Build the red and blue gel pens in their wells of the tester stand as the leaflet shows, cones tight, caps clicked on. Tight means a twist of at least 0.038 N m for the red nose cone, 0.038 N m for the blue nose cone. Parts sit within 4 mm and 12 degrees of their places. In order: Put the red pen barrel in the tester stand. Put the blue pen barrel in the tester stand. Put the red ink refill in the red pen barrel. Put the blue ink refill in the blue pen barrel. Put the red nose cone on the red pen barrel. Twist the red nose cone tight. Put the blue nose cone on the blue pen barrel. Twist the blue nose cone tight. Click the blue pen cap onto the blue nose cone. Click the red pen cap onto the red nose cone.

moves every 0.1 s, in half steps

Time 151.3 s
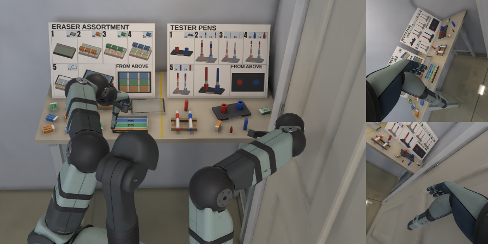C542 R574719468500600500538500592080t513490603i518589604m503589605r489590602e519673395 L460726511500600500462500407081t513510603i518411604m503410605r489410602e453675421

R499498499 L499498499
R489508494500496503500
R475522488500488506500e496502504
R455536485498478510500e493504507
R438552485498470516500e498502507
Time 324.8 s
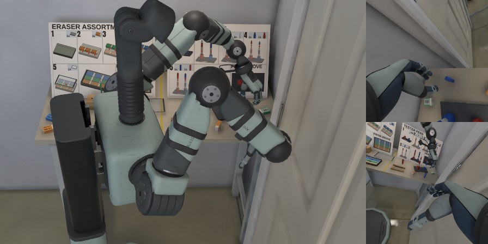C542 R554733479460591514540504592080t513490603i518589604m503589605r489590602e518647445 L570760573498600503420497560026t512480605i520441605m505441605r491466555e514672557

L501544466492474494500
L499540482497486497500
L500530492
L499516496
L497506497
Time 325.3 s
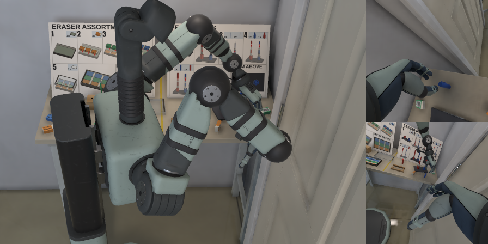C542 R554733479460591514540504592080t513490603i518589604m503589605r489590602e518647445 L571768570500600500415500552026t512480605i520441605m505441605r491466555e517674554

hold
hold
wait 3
L500498500
L501498501
hold
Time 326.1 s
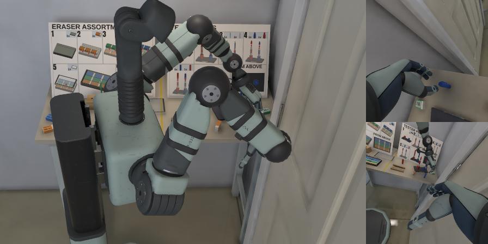C542 R554733479460591514540504592080t513490603i518589604m503589605r489590602e518647445 L571768570500600500415500552026t512480605i520441605m505441605r491466555e517674554

hold
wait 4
L496514499497500500500
L493530498
L493538501
L494536500
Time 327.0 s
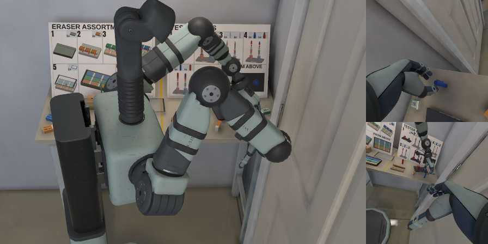C542 R554733479460591514540504591080t513490603i518589604m503589605r489590602e518647445 L570774570500600499415500552026t512480605i520441605m505441605r491466555e518677557

L497526497
L499516499
hold
hold
L497498497
hold
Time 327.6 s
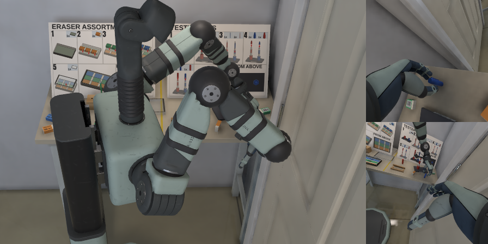C542 R554733479460591514540504592080t513490603i518589604m503589605r489590602e518647445 L570778570500600499415500552026t512480605i520441605m505441605r491466555e519680558

Lt500497500i500502500m500501500
Lt500494500i500505500m500505500
Lt500494500i500505500
Lt500495500i500505500m500505500
Lt500495500i500505500m500505500
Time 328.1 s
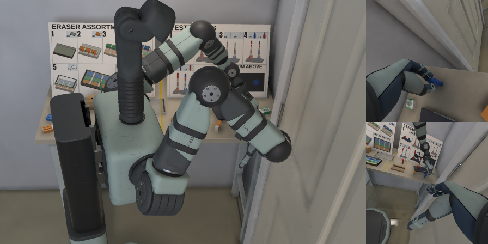C542 R554733479460591514540504592080t513490603i518589604m503589605r489590602e518647445 L570778570500600499415500552014t513473605i520447605m505447605r491466555e519680557

Lt500495500i500505500m500505500
Lt500495500m500505500
Lt500500499i500500499m500505500
Lt500496498i499503499m500501499
Lt501491497i499505498m500502498r500500498
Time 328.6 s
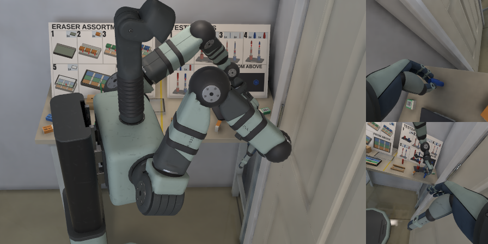C542 R554733479460591514540504592080t513490603i518589604m503589605r489590602e518647445 L570778570500600499415500552009t512472604i520449605m505451605r491466555e519680557

Lt501492498i499504499m500500499
Lm500501499r500500497
Lm500502499
Lr500500498
hold
L499494499r500499498
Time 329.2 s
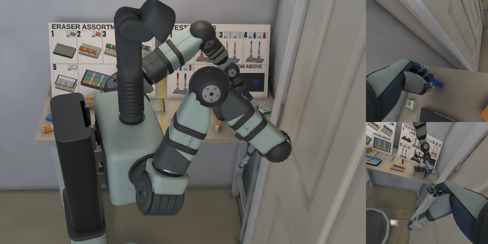C542 R554733479460591514540504592080t513490603i518589604m503589605r489590602e518647445 L570778570500600499415500552009t513471604i520449605m505451605r491466551e519680557

L500474500
L501446501500496500500i499504499m500503499
L496414510500488500500
L491390522500478500500r500500499
L488386542500464500500t500493498i500505499
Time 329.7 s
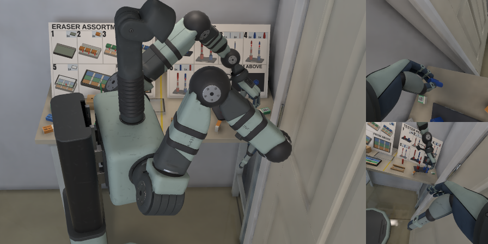C542 R554733479460591514540504592080t513490603i518589604m503589605r489590602e518647445 L570761573500600499411500545009t513471604i520449606m505451605r491465550e513669554

L489396561500454500500
L489416572500448500500
L487436579500444500500
L489458572500448500500
L490476559501458501500
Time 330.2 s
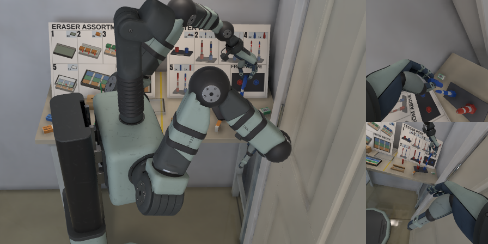C542 R554733479460591514540504592080t513490603i518589604m503589605r489590602e518647445 L567741592500600499400500499008t512471604i521450606m505451605r491465549e503658552

L494494537501472501500e507506496
L498508516500486500500
L501510504
hold
hold
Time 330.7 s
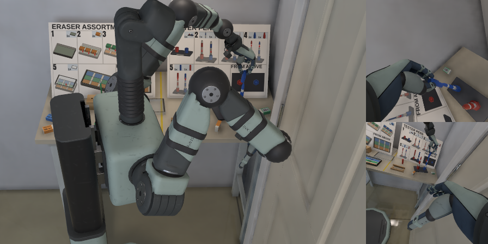C542 R554733479460591514540504592080t513490603i518589604m503589605r489590602e518647445 L567742598500600499401500486008t512471604i521450606m505451605r491465549e504659552

Lt502493499r500499499
hold
hold
hold
Lt501492498
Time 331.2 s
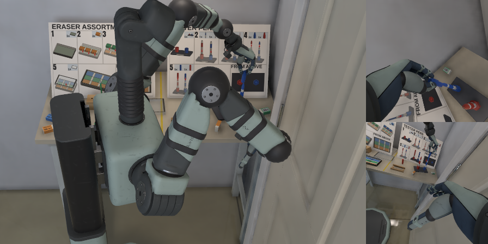C542 R554733479460591514540504592080t513490603i518589604m503589605r489590602e517647445 L567742598500600499401500486008t513471605i521450606m505451605r491464548e504659552

hold
Lt501492497
Li498505498
hold
L499500499
L503508500496500499500
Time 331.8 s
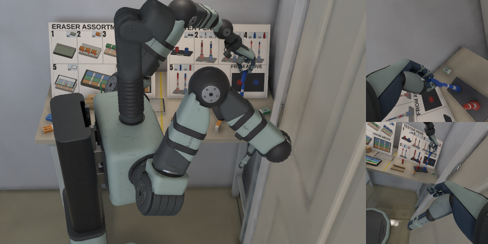C542 R554733479460591514540504592080t513490603i518589604m503589605r489590602e518647445 L567742598500600499401500486008t513471604i520450606m505451605r491464548e504659552

L506518500492500497500
L503528500
L500532500
L499532499
L499528496
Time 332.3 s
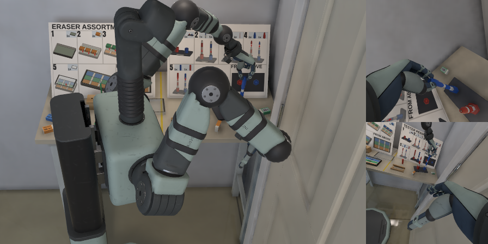C542 R554733479460591514540504591080t513490603i518589604m503589605r489590602e518647445 L568749598501600495401501486008t513471604i520450606m505451605r491464548e506663556

L497520497
L499512499
L499504499
hold
hold
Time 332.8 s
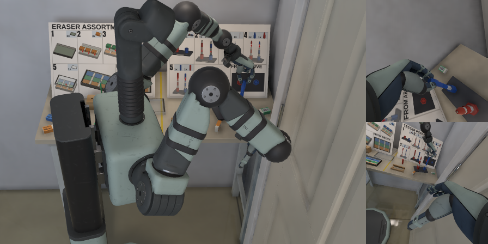C542 R554733479460591514540504592080t513490603i518589604m503589605r489590602e517647445 L568753598501600495401501486008t513471604i520450606m505451605r491464548e507665557

Lt500488497i499507498m500505498
L499500499t501483494i499510497m499508497
L499502499r500500499
L499504499m499508496
L499506499t502483494
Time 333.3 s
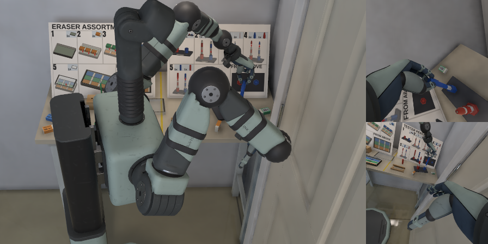C542 R554733479460591514540504592080t513490603i518589604m503589605r489590602e517647445 L568753598502600495401501486006t512470604i521451606m504452605r491464547e507665557

L499508499
L499510499
L499512499499500501500
L497514500
L496514499
